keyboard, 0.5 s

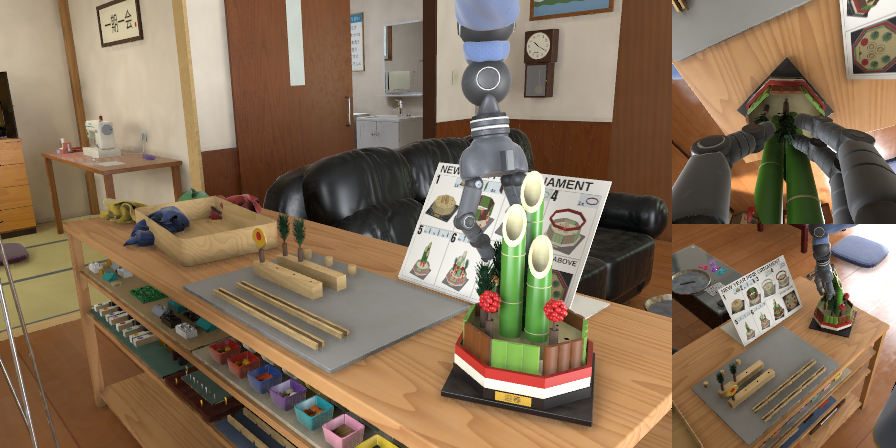R 253 274 861, 6 98 -17, 96 -1 30, 23, tips 0 -23 176, 15 23 178, -15 22 178. Camera 476, -1 25 97, 100 4 0

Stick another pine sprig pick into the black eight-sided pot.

> f21 x15
